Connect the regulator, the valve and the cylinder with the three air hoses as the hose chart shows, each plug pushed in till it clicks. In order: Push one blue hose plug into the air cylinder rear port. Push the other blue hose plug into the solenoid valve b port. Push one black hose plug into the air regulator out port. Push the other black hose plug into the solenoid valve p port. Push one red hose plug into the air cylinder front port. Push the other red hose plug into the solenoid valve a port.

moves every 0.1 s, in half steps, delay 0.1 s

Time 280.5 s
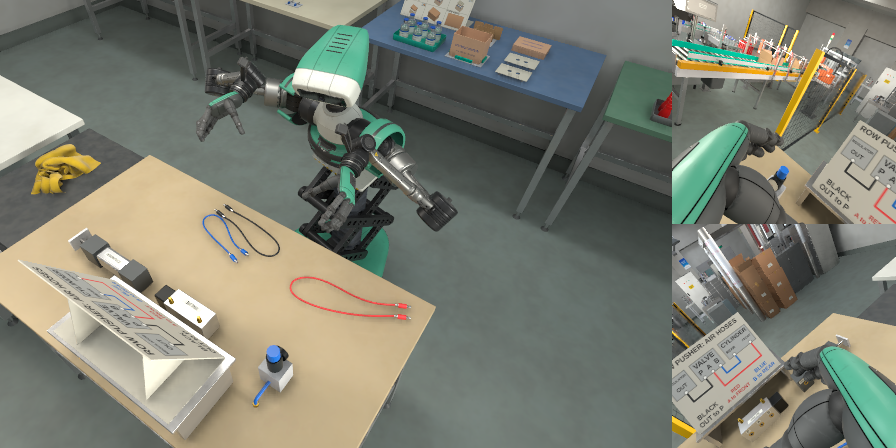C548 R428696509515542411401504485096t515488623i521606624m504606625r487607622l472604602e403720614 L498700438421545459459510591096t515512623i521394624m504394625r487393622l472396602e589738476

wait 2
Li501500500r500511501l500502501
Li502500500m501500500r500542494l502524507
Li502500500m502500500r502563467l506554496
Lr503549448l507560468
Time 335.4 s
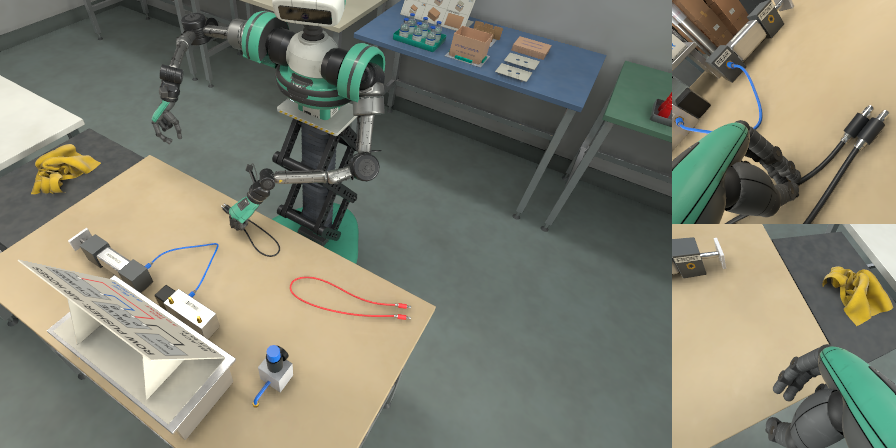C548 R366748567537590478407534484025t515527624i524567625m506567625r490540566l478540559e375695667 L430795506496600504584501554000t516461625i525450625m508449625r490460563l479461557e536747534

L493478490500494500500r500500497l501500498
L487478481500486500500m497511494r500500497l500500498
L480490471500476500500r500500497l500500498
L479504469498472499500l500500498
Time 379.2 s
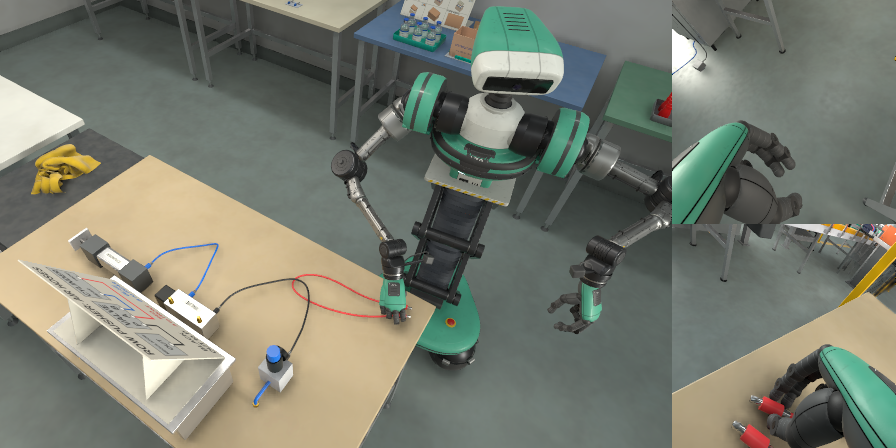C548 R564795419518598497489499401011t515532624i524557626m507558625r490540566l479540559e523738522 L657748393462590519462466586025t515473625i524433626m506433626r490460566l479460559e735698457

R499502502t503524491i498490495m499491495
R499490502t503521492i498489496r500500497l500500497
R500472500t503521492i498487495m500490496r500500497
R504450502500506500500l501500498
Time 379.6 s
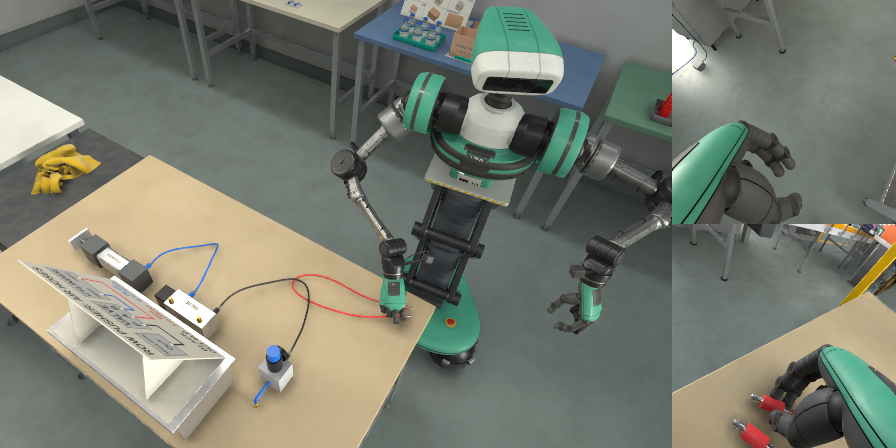C548 R564793419518598498489500401007t515535624i524558625m506558624r490540561l479540556e523737522 L657748393462590520462466586025t515473625i524433626m506433626r490460566l479460559e735698457

R510438507503514499500r500500497l501501498
R524446515506530501500e502498490
R534460522509546500500r500501497l500500498
R537466525512552499500
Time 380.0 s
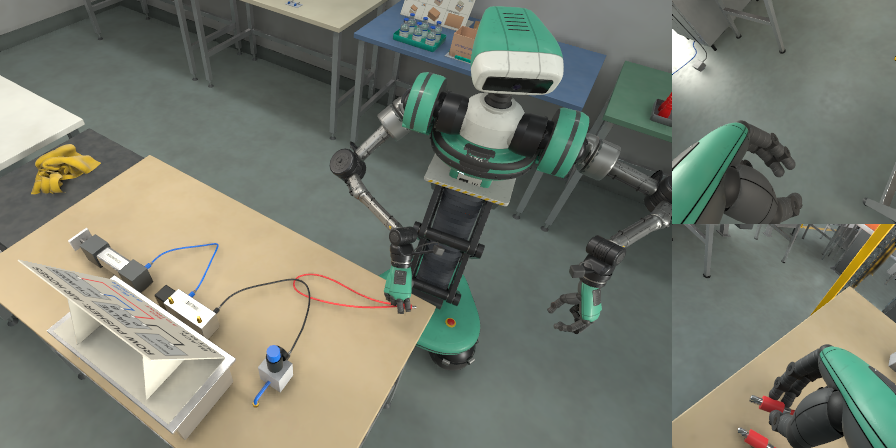C548 R568782423518598497468503405007t515535624i525557625m507558625r490541559l479540553e524737521 L657748393462590519462466586025t515473625i524433626m506433626r490460566l479460559e735698457

R536466527512554497500l500501498
R532464526511554494500
R530460527510554492500t504521492r500501499l500501499
R524454529512552488500
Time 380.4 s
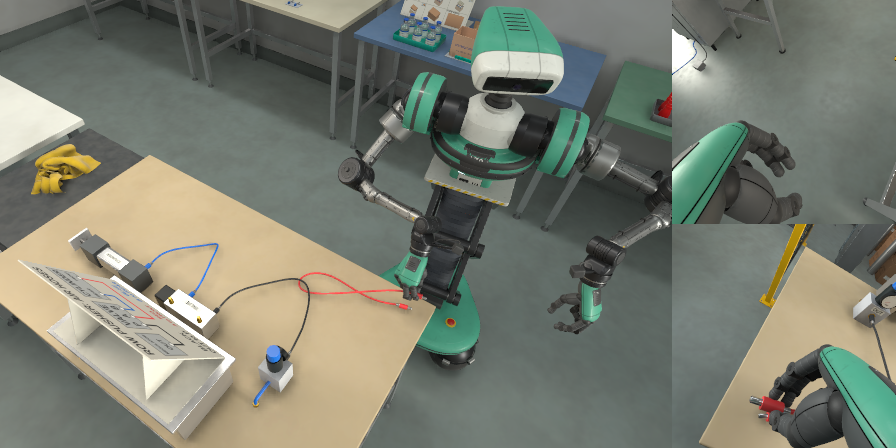C548 R575774429522598497434513426007t514535624i525557625m507558625r490541557l479541551e531742516 L657748393462590520462466586025t515473625i524433626m506433626r490460566l479460559e735698457

R517450530511552485500
R499440530508550482500m499490495r499501499e521506483
R482430529505548480500e508500488
R466426526502542481500e466468489
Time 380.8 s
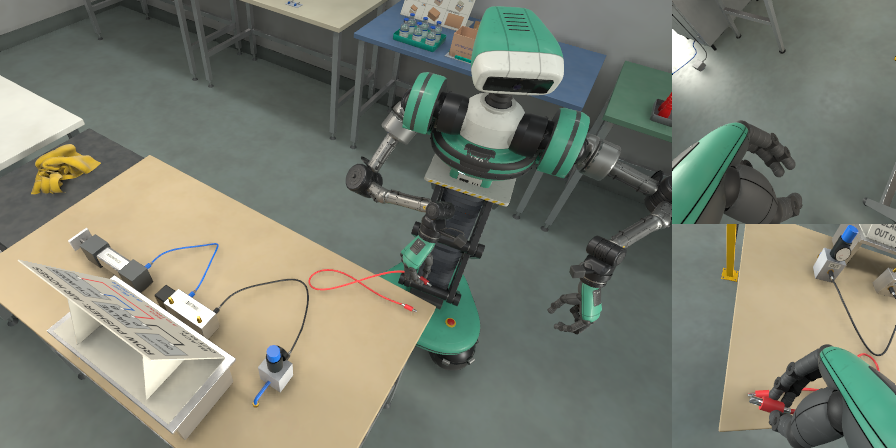C548 R575760435533594492414526457007t514535624i525557625m507558625r490542556l478541551e536744513 L657748393462590520462466586025t515473625i524433626m506433626r490460566l479460559e735698457

R454426523500536485500e427432491
R444428521499530487500e420424501
R440432521497526488500e434434514
R438434520496524489500t505521492r500501500e445446524
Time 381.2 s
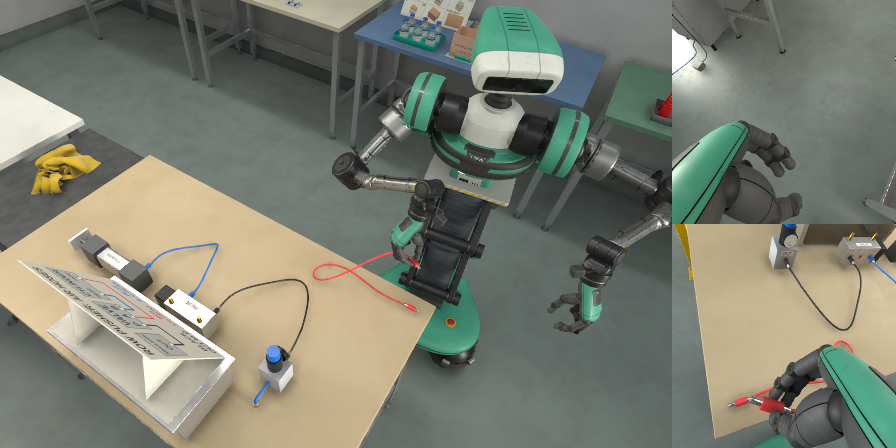C548 R564745439539590482409535477007t514535624i525557625m507558625r490542556l478541551e521730514 L657748393462590520462466586025t515473625i524433626m506433626r490460566l479460559e735698457

R435436519496524489500e449444530
R430444519497524492500e448436538
R426450519497526492500e448426547
R423456520497526492500e452422557
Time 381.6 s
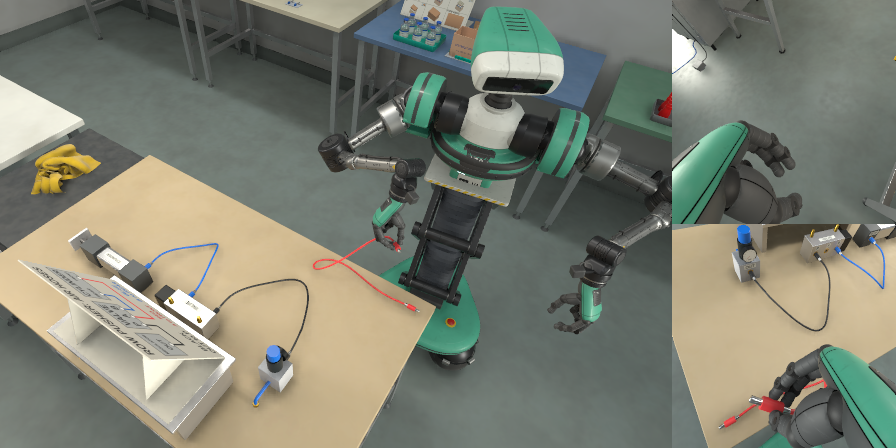C548 R549732443541587471409541493007t515535624i525557625m507558625r490543556l478542551e509716522 L657748393462590520462466586025t515473625i524433626m506433626r490460566l479460559e736698457

R420462521496526494500e461424563
R418466520495526496500e472438562
R416472521497526497500e484460556
R415476523496526498500t506521492i496488495m498489494
